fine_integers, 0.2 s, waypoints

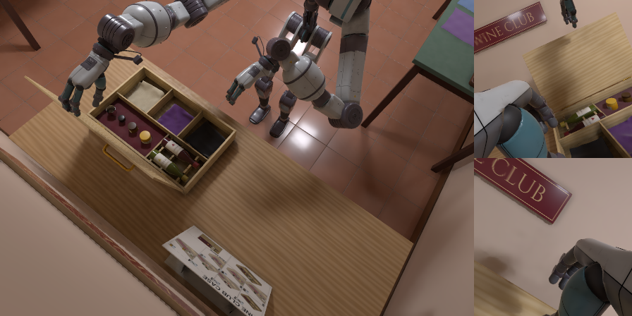R 1124 -259 1320, 48 0 -88, 88 -2 48, 54, tips 21 21 153, 30 95 155, 6 96 154. L 664 21 1117, 30 -18 -93, -95 1 -31, 45, tips 22 -25 153, 30 -91 155, 6 -91 154. Base. Camera 1327 399 2197, -37 -17 -91, -58 81 8
112414,-25891,132050,19641,19237,4926,5437,2133,2050,15314,2966,9498,15484,568,9557,15446,66380,2129,111744,-20736,21678,-5311,4486,2167,-2537,15313,2973,-9056,15451,580,-9071,15444,0,0,0

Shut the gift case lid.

114317,-25891,131052,19631,19213,4937,4950,2133,2450,15314,2966,9198,15484,569,9457,15446,66401,2155,111734,-20738,21684,-5315,4503,2184,-2522,15312,2970,-9063,15448,583,-9079,15440,6,5,1
